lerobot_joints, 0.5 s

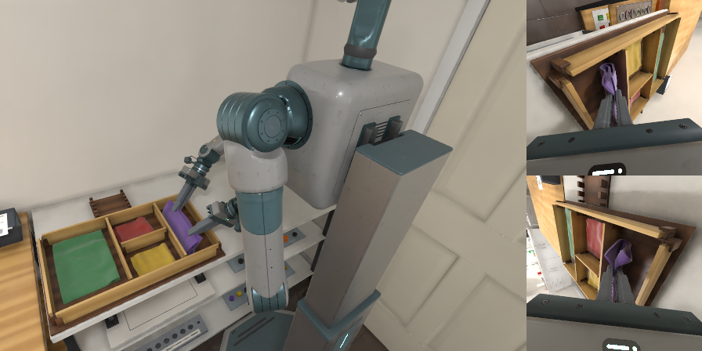R joints 70 -5 -131 56 -12 30 0, 528 219 63, -24 69 -69, 0 -71 -71, 8. L joints -17 -1 -30 112 -59 -91 12, 382 220 62, 41 64 -65, 1 71 71, 8. Torso joints 928. Base. Camera -319 550 855, 62 -56 -56, -60 -79 12
{"right_j1.pos": 70.2, "right_j2.pos": -5.3, "right_j3.pos": -130.8, "right_j4.pos": 56.3, "right_j5.pos": -11.8, "right_j6.pos": 30.1, "right_j7.pos": -0.2, "right_grip.pos": 6, "left_j1.pos": -16.7, "left_j2.pos": -1.3, "left_j3.pos": -29.8, "left_j4.pos": 112.1, "left_j5.pos": -58.8, "left_j6.pos": -90.9, "left_j7.pos": 12.4, "left_grip.pos": 6, "t1.pos": 928.3, "forward.pos": 0.0, "left.pos": 0.0, "turn_left.pos": 0.0}

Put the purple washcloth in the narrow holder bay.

{"right_j1.pos": 68.6, "right_j2.pos": -4.6, "right_j3.pos": -130.5, "right_j4.pos": 55.0, "right_j5.pos": -12.3, "right_j6.pos": 30.6, "right_j7.pos": -1.6, "right_grip.pos": 5, "left_j1.pos": -16.3, "left_j2.pos": -1.9, "left_j3.pos": -30.4, "left_j4.pos": 109.3, "left_j5.pos": -59.2, "left_j6.pos": -90.2, "left_j7.pos": 14.6, "left_grip.pos": 5, "t1.pos": 928.2, "forward.pos": 0.0, "left.pos": 0.0, "turn_left.pos": 0.0}
